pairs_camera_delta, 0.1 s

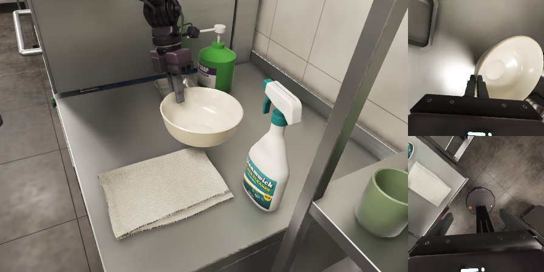R -226 15 258, -6 78 63, -30 58 -75, 110. L -66 -98 802, 14 89 43, 65 24 -72, 5. Camera 547, 6 -78 -63

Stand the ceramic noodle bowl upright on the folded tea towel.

R: position x=+1 y=+1 z=+0 rotation rx=+0.1 ry=+0.1 rz=+0.0 | L: position x=-14 y=+20 z=-28 rotation rx=-1.3 ry=+7.3 rz=+5.1 grip=-5
